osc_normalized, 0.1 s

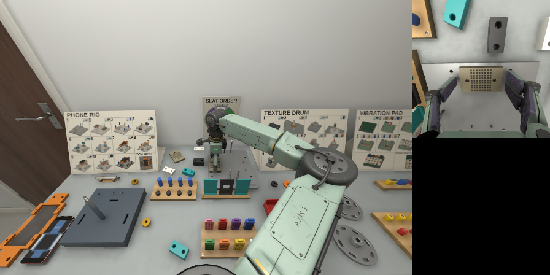R 744 -42 41, 0 0 -100, 100 -2 0, 96. Base. Head 0 36. Camera 244 0 557, 81 0 -59, 0 -100 0

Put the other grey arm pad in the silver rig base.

[0.047, 0.113, 0.040, 0.013, -0.001, -0.133, -0.09, 0.000, 0.000, 0.000, 0.000, 0.000]
